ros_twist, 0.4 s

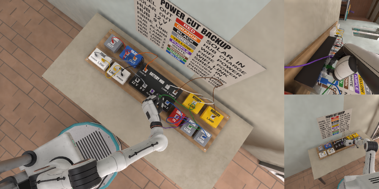R 762 84 100, 81 32 -50, -37 93 0, 1, tips 21 50 176, 25 80 178, 9 64 89, -15 61 79, -31 59 72. Base. Camera 592 -3 1277, 7 13 -99, 86 -51 0

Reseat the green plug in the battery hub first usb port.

twist: {linear: {x: 0.000, y: -0.002, z: 0.006}, angular: {x: 0.00, y: 0.00, z: 0.00}}
gripper: {position: 0.000}
thumb: {thumb_x: 0.003, thumb_y: 0.001, thumb_z: -0.002}
index: {index_x: 0.000, index_y: 0.000, index_z: 0.000}
middle: {middle_x: 0.000, middle_y: 0.000, middle_z: 0.000}
ring: {ring_x: 0.000, ring_y: 0.000, ring_z: 0.000}
little: {little_x: 0.000, little_y: 0.000, little_z: 0.000}
cmd_vel: {linear: {x: 0.000, y: 0.000}, angular: {z: 0.000}}
